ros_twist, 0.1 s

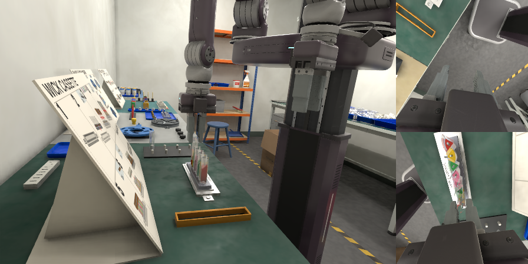R 365 -63 107, 0 0 -100, 92 -38 0, 18. L 267 192 232, 0 0 -100, -100 -8 0, 50. Base. Camera 746 456 284, -58 -78 -24, -81 59 6

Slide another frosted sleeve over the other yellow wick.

right_twist: {linear: {x: 0.004, y: 0.000, z: -0.035}, angular: {x: 0.00, y: 0.00, z: 0.00}}
right_gripper: {position: 0.015}
left_twist: {linear: {x: 0.000, y: 0.000, z: 0.000}, angular: {x: 0.00, y: 0.00, z: 0.00}}
left_gripper: {position: 0.050}
cmd_vel: {linear: {x: 0.000, y: 0.000}, angular: {z: 0.00}}
